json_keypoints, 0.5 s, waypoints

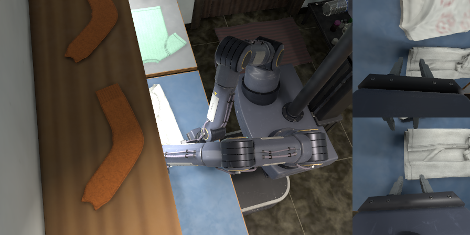R 413 24 78, 28 -9 -96, 15 -98 14, 44. L 547 50 73, -9 -15 -98, 12 -98 14, 44. Base. Camera 692 484 1450, -18 -41 -90, -96 27 7
{"right": {"points": [379.1, 34.3, 192.9, 408.0, 55.1, 73.8, 417.8, -8.0, 82.6]}, "left": {"points": [558.2, 68.2, 191.0, 551.2, 18.5, 77.4, 543.6, 81.8, 68.4]}, "base": [0.0, 0.0, 0.000]}

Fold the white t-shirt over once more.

{"right": {"points": [375.9, 46.4, 186.8, 406.7, 65.7, 68.0, 414.3, 2.4, 77.2]}, "left": {"points": [558.1, 68.1, 191.3, 551.2, 18.4, 77.6, 543.7, 81.7, 68.6]}, "base": [0.1, 0.2, 0.000]}
